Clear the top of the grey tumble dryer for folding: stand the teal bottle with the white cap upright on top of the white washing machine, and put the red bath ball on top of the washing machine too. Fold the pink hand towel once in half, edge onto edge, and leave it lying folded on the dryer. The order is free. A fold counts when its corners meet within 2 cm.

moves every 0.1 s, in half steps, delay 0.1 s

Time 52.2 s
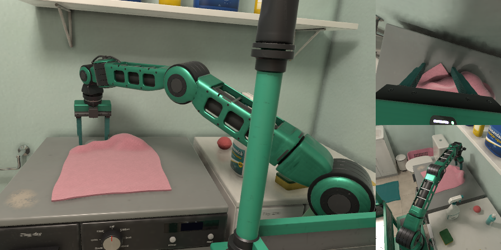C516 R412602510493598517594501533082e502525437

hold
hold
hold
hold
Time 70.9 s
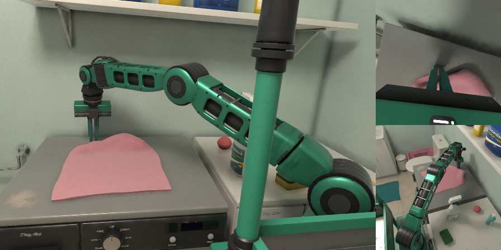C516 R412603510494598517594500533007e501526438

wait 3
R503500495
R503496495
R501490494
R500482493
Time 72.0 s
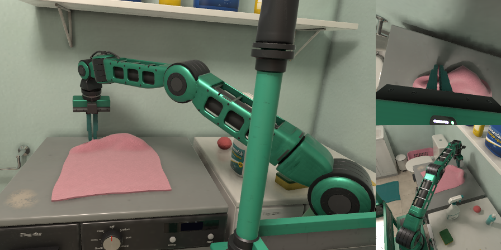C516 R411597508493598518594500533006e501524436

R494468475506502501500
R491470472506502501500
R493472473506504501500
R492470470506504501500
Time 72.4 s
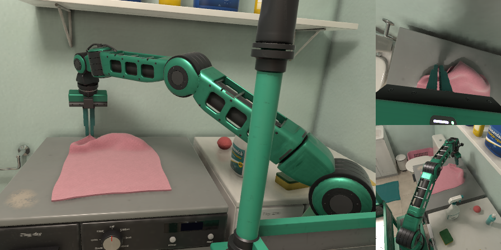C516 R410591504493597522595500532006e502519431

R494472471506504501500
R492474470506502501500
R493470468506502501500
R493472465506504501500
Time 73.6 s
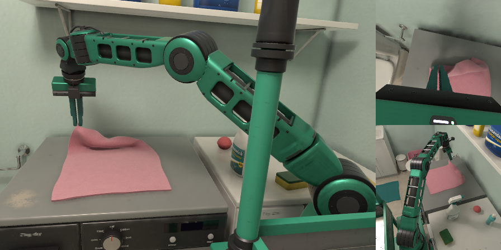C516 R406577488491594533597501526006e502507413

R501498491
hold
hold
hold
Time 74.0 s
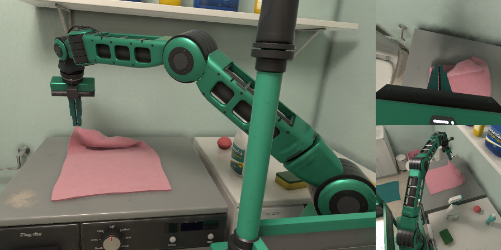C516 R406576487491594534597500525004e502506411

hold
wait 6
R500498493
R500496488502500501500
R501492482503502502500
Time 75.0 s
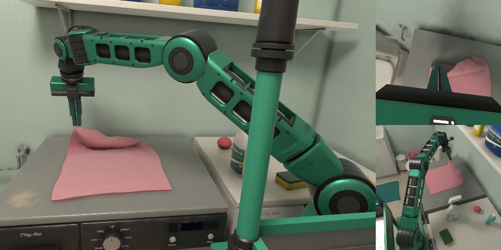C516 R406576486491594534597500525004e502506411

R503490476504502500500
R502490469504502500500
R501490463506504501500
R502486457506504501500
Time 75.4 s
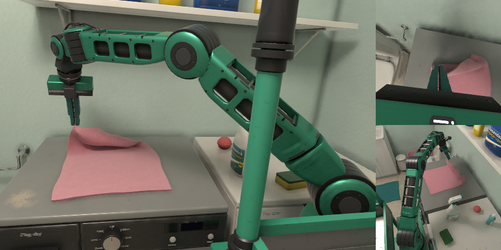C516 R406574482491593537597501523004e503503407

R503484453509504501500
R504488454509506501500
R503490448509506501500
R505494452509506501500
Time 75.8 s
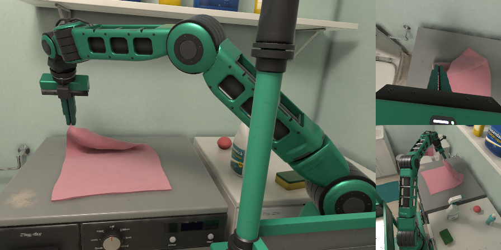C516 R406571472491590542598501520004e505499397

R507498446509506501500
R510500448509506501500
R510502448509506501500
R510504448511506502500
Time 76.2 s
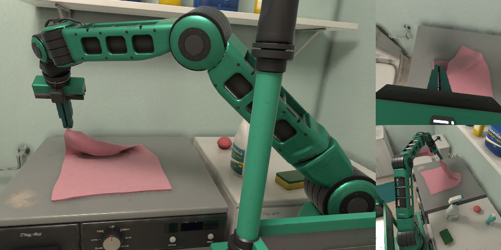C516 R408570462492587548599501516004e506497387

R509510450512506500500
R511512451512504500500
R511514451509504501500
R510512452509506501500
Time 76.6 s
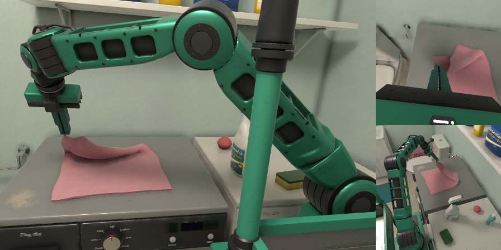C516 R410572452492584554599500513003e508495377

R508514451509506501500
R508516451510506499500
R512518453510504499500
R512518453509504501500
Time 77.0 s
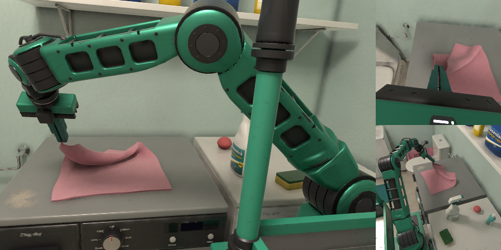C516 R412575442494580560600500509003e509496369

R511518455511504502500
R509518454510504499500
R511522455510504499500
R511524458509504501500
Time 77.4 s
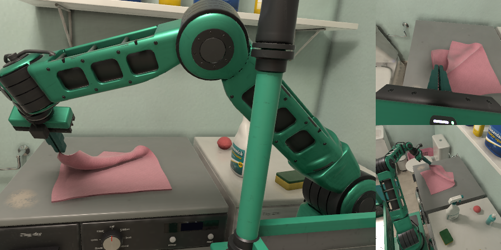C516 R414579433495576565600500507003e509498361

R511526458509504501500
R509524461509504501500
R509522466507504500500
R507522472505504499500
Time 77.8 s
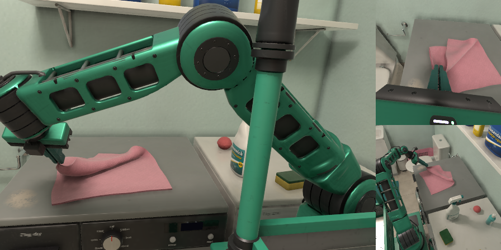C516 R417584425496571570600501505003e509501353

R506518478505502499500
R506512482
R504508486502502501500
R501506494
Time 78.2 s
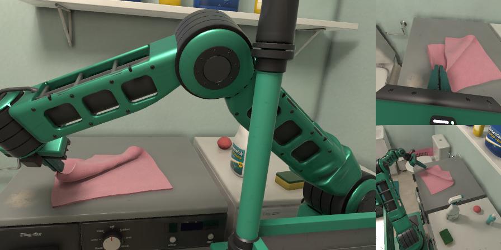C516 R418587421497569572600500503003e508503349

hold
hold
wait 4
Re490500524
Re487498534
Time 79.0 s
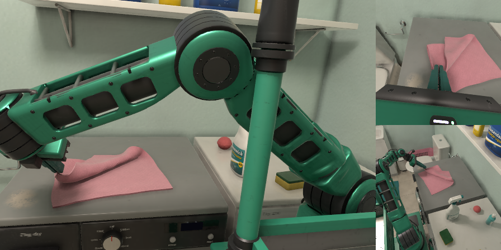C516 R418588421498569572600501503003e508504349

Re485500540
Re484500542
R501500498501500498500e482502545
Re484502542
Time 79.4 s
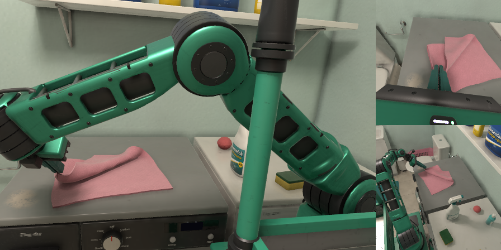C516 R418588421497569572600501503003e507503353

R500502496503498499500
R500502493506496501500
R499502490509494501500
R499502490511492502500
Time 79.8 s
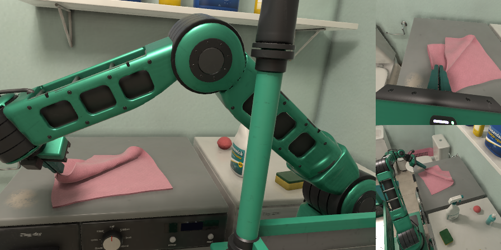C516 R418588421496568573600501505003e506503356

R500504488513490501500e500496507
R500504484515488502500
R499506486515486502500
R499506483516486500500
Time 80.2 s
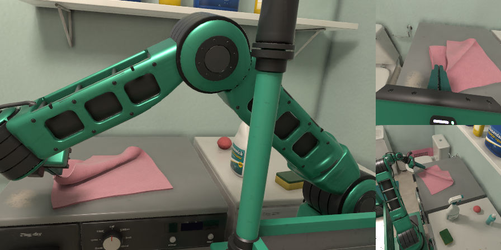C516 R418588419490561578599501512003e507502353

R499508486516486500500
R499510486515486502500e498502503
R500508488517486503500e495500513
R499506486517486503500e494502510
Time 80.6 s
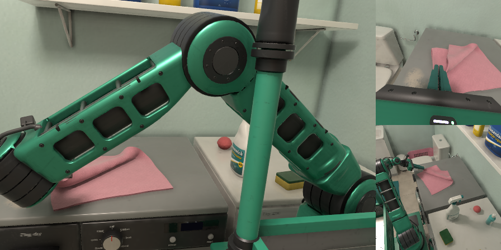C516 R418590416481552583598501522003e509503349

R500508484517486503500e493504508
R502510485516486505500e493504508
R501510487516486505500e492506509
R502510485514486504500e491506507
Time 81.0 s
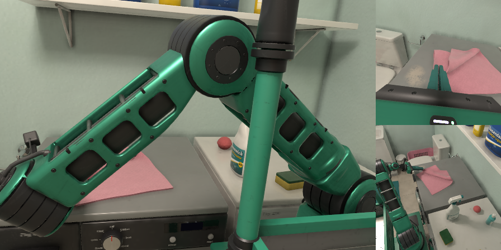C516 R418591413471542586595500532003e508504348

R503510488512488503500e490508508
R502510489510490503500e489508510
R502508492508494502500e489508510
R502506492506496501500
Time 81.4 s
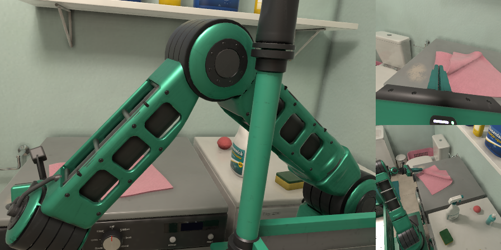C516 R418593411463533587592500540003e508505347

hold
R499502497
hold
hold
hold
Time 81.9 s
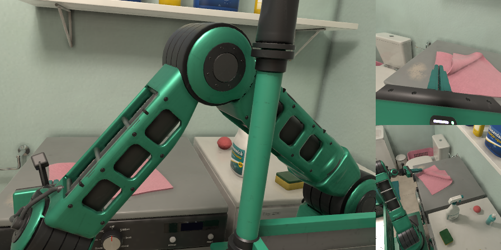C516 R418594410461531587591499541003e507506346

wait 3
R500498500
R499492502500498500500
R500486504
R499480506
R497476510
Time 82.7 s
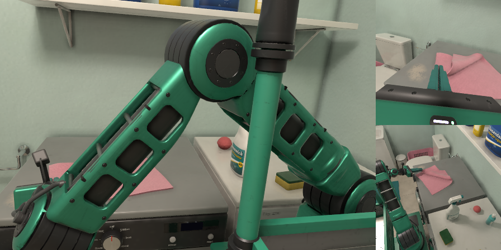C516 R418592411460531586591499542003e508505347

R495472513500498500500
R494466515
R494462515499498502500
R495460516499496502500
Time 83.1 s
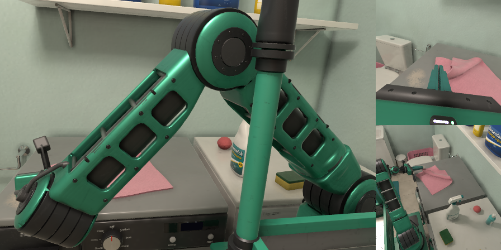C516 R417586414460531586590499543003e510501350

R497462517
R494462518
R494460518502498501500
R495460520
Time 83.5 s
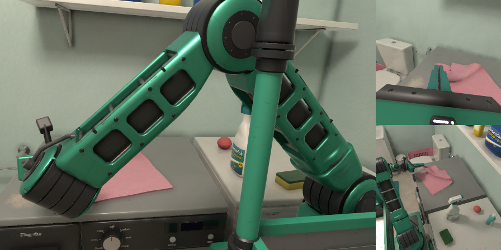C516 R416577418458531585590500544003e514495354

R493460519500496500500
R493460519
R494458518
R493462519503498499500
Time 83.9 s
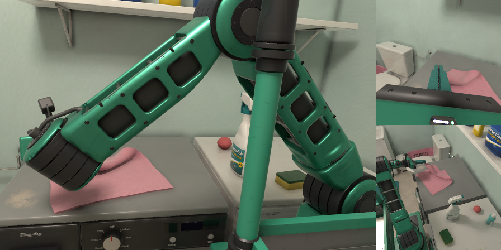C516 R415569422456531584589501546003e518490358

R492460521
R490462520500498500500
R491462518
R491466518500498500500
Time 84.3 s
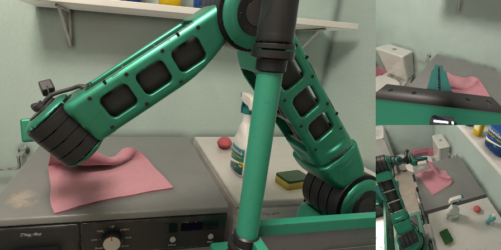C516 R413560427456531584588500547003e520487361

R492470516
R494474515502498501500
R496478511
R498486508500498500500
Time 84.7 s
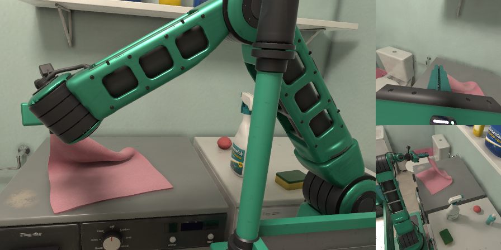C516 R411554431455531584588500547003e523485364

R498490503
hold
hold
hold
